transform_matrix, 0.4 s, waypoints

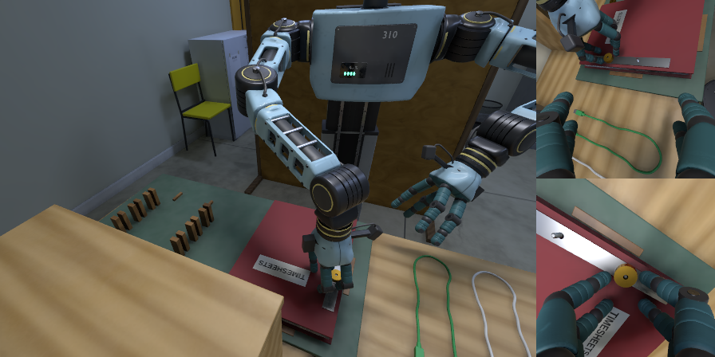R 576 -89 54, 0 0 -100, 95 33 0, 30, tips 18 -23 131, 19 23 131, -19 23 131, -19 -23 131. L 476 81 140, 33 -59 -73, -93 -5 -37, 112, tips 18 66 131, 19 -66 131, -19 -67 131, -19 66 131. Base. Camera 901 -129 519, -80 -17 -57, -18 98 -5
right matrix: -0.326 0.946 -0.001 0.576 0.946 0.326 0.000 -0.089 0.000 -0.001 -1.000 0.054; gripper: 0.030; thumb: 0.018 -0.023 0.131; index: 0.019 0.023 0.131; middle: -0.019 0.023 0.131; ring: -0.019 -0.023 0.131
left matrix: -0.189 -0.927 0.325 0.476 -0.802 -0.046 -0.595 0.081 0.566 -0.373 -0.735 0.140; gripper: 0.112; thumb: 0.018 0.066 0.131; index: 0.019 -0.066 0.131; middle: -0.019 -0.067 0.131; ring: -0.019 0.066 0.131
base: 0.000 0.000 0.000

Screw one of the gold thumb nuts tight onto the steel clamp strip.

right matrix: 0.319 0.948 -0.002 0.564 0.948 -0.319 -0.001 -0.088 -0.002 -0.002 -1.000 0.053; gripper: 0.019; thumb: 0.018 -0.017 0.131; index: 0.019 0.018 0.131; middle: -0.019 0.019 0.131; ring: -0.019 -0.019 0.131
left matrix: -0.189 -0.926 0.326 0.477 -0.803 -0.045 -0.594 0.081 0.565 -0.374 -0.735 0.140
